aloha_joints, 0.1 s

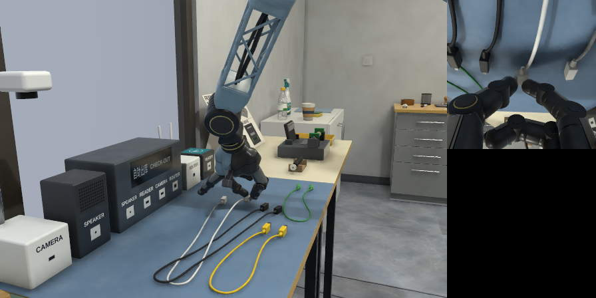R joints -8 55 -34 102 -10 31 13, 649 -338 43, -17 -52 -84, 95 -31 0, 4, tips 0 -17 179, 30 126 156, 0 10 178, -30 -25 119. Torso joints 505. Camera 603 678 382, 11 -97 -21, -99 -11 -1
[-0.145, 0.968, -0.601, 1.782, -0.176, 0.543, 0.229, 0.03, 0.000, -0.017, 0.179, 0.030, 0.126, 0.156, 0.000, 0.010, 0.178, -0.030, -0.025, 0.119, 0.505]

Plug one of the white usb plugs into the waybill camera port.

[-0.139, 0.969, -0.601, 1.778, -0.176, 0.543, 0.225, 0.00, 0.000, -0.013, 0.178, 0.030, 0.126, 0.156, 0.000, 0.003, 0.175, -0.030, -0.025, 0.119, 0.505]
